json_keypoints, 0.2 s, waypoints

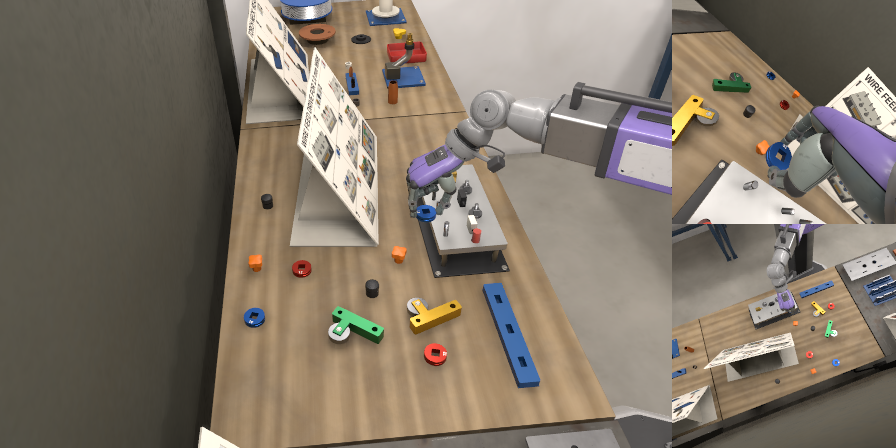R 534 -400 130, -1 1 -100, 99 -12 -1, 15, tips 15 23 122, 15 73 123, 7 33 70, -8 29 64, -17 31 57. Base. Camera 843 373 834, -12 -74 -67, -98 21 -5
{"arm": {"points": [535.0, -400.6, 249.8, 516.4, -397.6, 130.0, 550.6, -401.7, 129.6], "thumb": [15.1, 23.2, 121.6], "index": [15.5, 72.7, 122.9], "middle": [6.6, 32.7, 69.9], "ring": [-7.7, 28.9, 64.1], "little": [-17.0, 31.2, 56.7]}, "base": [0.0, 0.0, 0.000]}

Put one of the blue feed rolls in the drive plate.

{"arm": {"points": [501.9, -413.2, 249.8, 489.6, -412.3, 130.0, 510.4, -413.8, 129.7], "thumb": [15.6, 36.2, 118.4], "index": [16.0, 60.8, 121.3], "middle": [6.6, 32.9, 69.8], "ring": [-7.9, 29.1, 62.7], "little": [-16.0, 30.4, 58.4]}, "base": [0.4, 0.5, 0.000]}
